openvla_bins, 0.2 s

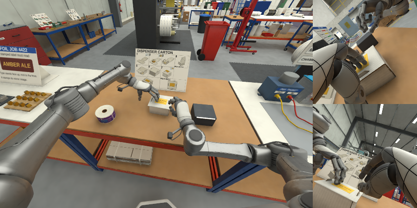R 81 10 633, -28 -12 95, 6 -99 -10, 8, tips 17 41 134, 25 65 135, 7 65 135, -11 47 61. L -42 -27 759, 35 71 61, -90 9 42, 104, tips 6 31 123, 25 -100 136, 6 -100 135, -11 -102 132. Base. Camera 1429, 0 -72 -69

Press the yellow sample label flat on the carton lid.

128 128 128 128 128 128 21 128 128 128 128 128 128 128 128 128 128 128 128 126 121 121 128 128 128 255 128 128 128 128 126 127 128 127 127 128 128 128 128 128 128
